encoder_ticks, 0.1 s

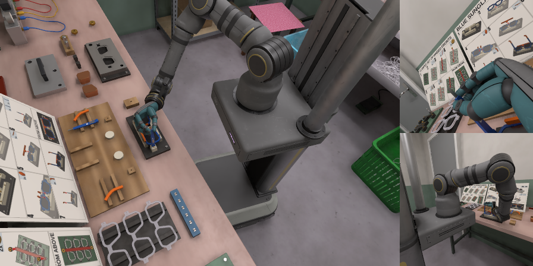R joints 67 74 33 108 59 66 -75, 415 26 917, -14 99 2, 99 14 6, 3, tips 12 30 104, 18 46 105, 4 45 105. Torso joints 589. Base. Camera 461 498 1580, -23 -52 -82, -95 29 9
2808,2887,2427,3277,2721,2798,1190,3,12,30,104,18,46,105,4,45,105,589,0,0,2048

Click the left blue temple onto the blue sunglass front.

2805,2893,2425,3272,2720,2797,1188,0,15,58,90,16,32,98,4,32,97,589,0,0,2048
